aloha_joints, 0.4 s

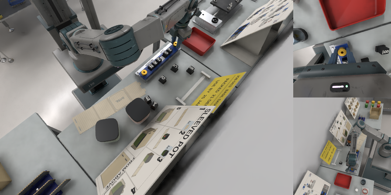R joints 0 59 88 108 -61 79 -160, 330 386 53, 0 0 -100, 100 -9 0, 27. Torso joints 429. Camera 676 -112 670, -31 27 -91, 65 76 1
[-0.009, 1.035, 1.536, 1.878, -1.064, 1.384, -2.791, 0.24, 0.429]

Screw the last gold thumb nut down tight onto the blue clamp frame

[-0.012, 0.959, 1.472, 1.880, -1.002, 1.314, -2.415, 0.01, 0.429]
